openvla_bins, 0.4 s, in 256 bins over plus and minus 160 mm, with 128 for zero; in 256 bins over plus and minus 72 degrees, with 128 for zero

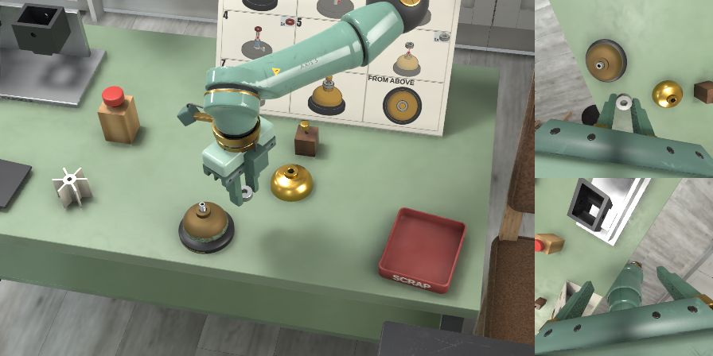R -331 -450 1561, 6 66 75, -52 -62 58, 110. L -36 20 1345, 6 66 75, 66 -59 46, 26. Base. Camera 1114, -6 -66 -75

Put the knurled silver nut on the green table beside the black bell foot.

128 128 128 128 128 128 255 148 139 144 129 141 142 49 128 128 128
